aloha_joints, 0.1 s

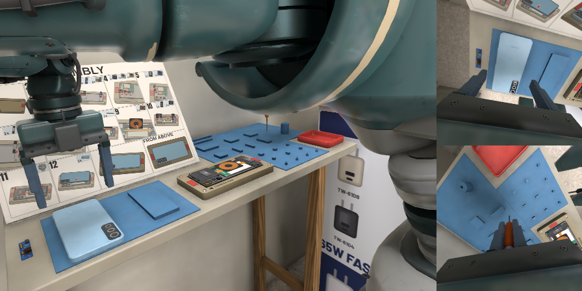R joints 80 46 -76 107 -95 98 -3, 443 -190 107, 0 0 -100, -89 45 0, 15. L joints 86 79 -92 122 -94 86 43, 362 341 74, 0 0 -100, 1 -100 0, 92. Torso joints 377. Base. Camera -116 395 271, 77 -56 -31, -60 -80 -6
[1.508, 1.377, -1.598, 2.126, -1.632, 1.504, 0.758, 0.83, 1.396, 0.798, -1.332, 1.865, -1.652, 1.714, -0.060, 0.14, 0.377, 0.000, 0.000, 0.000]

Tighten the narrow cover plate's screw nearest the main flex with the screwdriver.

[1.506, 1.377, -1.600, 2.126, -1.635, 1.500, 0.758, 0.83, 1.401, 0.729, -1.346, 1.897, -1.658, 1.713, -0.073, 0.00, 0.379, 0.000, 0.000, 0.000]
